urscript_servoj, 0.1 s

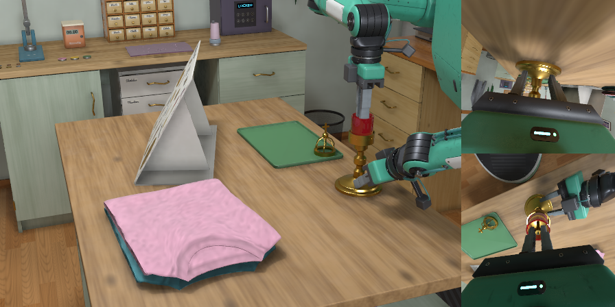R joints 100 -16 -89 84 -80 89 -90, 398 250 188, 0 0 -100, -18 98 0, 12. L joints 74 94 -109 134 111 -19 -56, 381 282 33, 36 -71 -61, 89 46 0, 45. Torso joints 571. Camera 639 1604 646, 4 -92 -38, -100 -4 -2
servoj([1.7504, -0.2821, -1.5523, 1.4680, -1.4001, 1.5571, -1.5708]) # right
rq_move(227) # right
servoj([1.2939, 1.6420, -1.9110, 2.3371, 1.9457, -0.3294, -0.9827]) # left
rq_move(150) # left
set_torso([0.571])

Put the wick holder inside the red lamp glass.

servoj([1.7470, -0.2820, -1.5557, 1.4675, -1.4018, 1.5553, -1.5719]) # right
rq_move(234) # right
servoj([1.2860, 1.6322, -1.9145, 2.3304, 1.9115, -0.3262, -0.9562]) # left
rq_move(151) # left
